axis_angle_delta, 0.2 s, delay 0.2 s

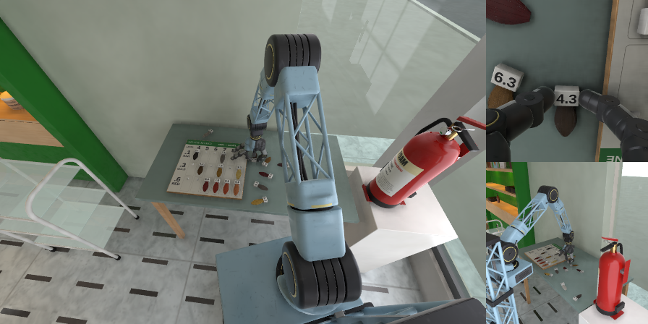R 719 -47 24, 0 0 -100, 39 92 0, 25, tips 0 -26 176, 30 125 157, 0 23 179, -30 125 157. Camera 14 186 916, 61 -14 -78, -23 -97 0

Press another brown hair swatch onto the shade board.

position: 0.0 0.0 -0.1; rotation: -0.70 0.72 0.02 0.1; gripper: 0.8; thumb: 0.0 1.4 -0.5; index: 0.0 -1.0 0.8; middle: 0.0 -2.3 -1.0; ring: 0.0 -1.0 0.8
